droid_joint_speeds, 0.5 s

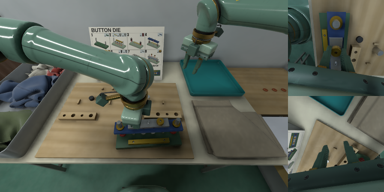R joints 119 32 -109 79 -104 101 -119, 580 -201 198, 0 0 -100, -74 -67 0, 39. L joints 113 17 -102 121 124 -91 30, 357 24 137, 0 0 -100, 99 -17 0, 23. Torso joints 268. Base. Head 0 50. Camera 173 0 498, 64 0 -77, 0 -100 0

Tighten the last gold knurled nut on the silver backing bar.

[0.00, 0.00, 0.00, 0.00, 0.00, 0.00, 0.00, 0.64, -0.36, 0.03, 0.33, 0.00, 0.03, -0.49, -1.97, 1.00, -0.001, 0.000, 0.000, 0.000, 0.00, 0.00]
